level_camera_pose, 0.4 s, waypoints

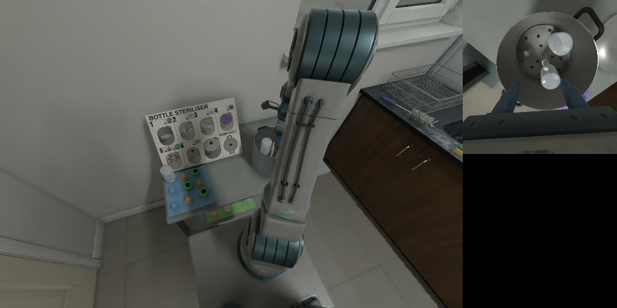R 208 568 526, 0 100 0, 37 -1 93, 67. Base. Head -18 52. Camera 781, 0 79 61, 100 0 0
R552642381500600500537499593067 B500500500 E500500

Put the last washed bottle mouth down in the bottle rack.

R522644376500600500556500583067
